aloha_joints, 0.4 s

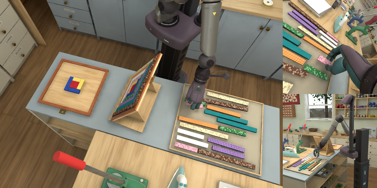R joints -78 35 -15 112 -73 15 109, 319 424 952, 0 0 -100, 89 45 0, 16, tips 15 30 124, 23 61 125, 6 61 125, -10 43 56, -22 42 51. Torso joints 745. Base. Camera 819 525 1894, -33 -31 -89, -70 72 1
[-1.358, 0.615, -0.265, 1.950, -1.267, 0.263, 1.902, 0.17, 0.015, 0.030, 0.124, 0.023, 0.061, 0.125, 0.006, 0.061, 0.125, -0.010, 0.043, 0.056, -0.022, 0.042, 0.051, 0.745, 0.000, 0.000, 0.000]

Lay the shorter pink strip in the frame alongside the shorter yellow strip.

[-1.341, 0.602, -0.245, 1.950, -1.243, 0.275, 1.866, 0.02, 0.016, 0.040, 0.121, 0.023, 0.056, 0.124, 0.006, 0.057, 0.124, -0.010, 0.042, 0.056, -0.021, 0.042, 0.051, 0.745, 0.000, 0.000, 0.000]
